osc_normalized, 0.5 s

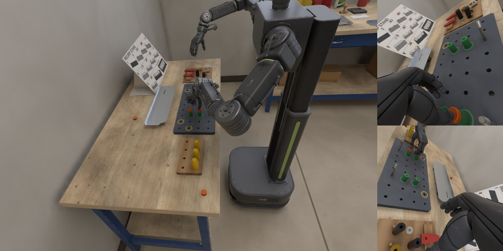R 421 -345 1035, 0 0 -100, 58 82 0, 81, tips 13 -10 103, 18 89 104, 3 90 105, -11 90 102, -24 88 86. L 413 81 926, 0 0 -100, -64 77 0, 30, tips 12 -18 105, 20 -61 106, 5 -61 106, -8 -34 55, -18 -33 50. Base. Camera 284 941 1593, 16 -72 -68, -99 -11 -11

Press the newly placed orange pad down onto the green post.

[-0.005, -0.002, 0.001, 0.000, 0.000, 0.000, -1.00, 0.000, 0.000, 0.000, 0.000, 0.000, 0.000, 0.000, 0.000, 0.000, 0.000, 0.000, 0.000, 0.000, 0.000, 0.000, -0.001, -0.004, -0.075, 0.000, 0.000, 0.000, 0.27, 0.003, -0.010, -0.001, 0.000, 0.000, 0.000, 0.000, 0.000, 0.000, 0.000, 0.000, 0.000, 0.000, 0.000, 0.000, 0.000, 0.000, 0.000]
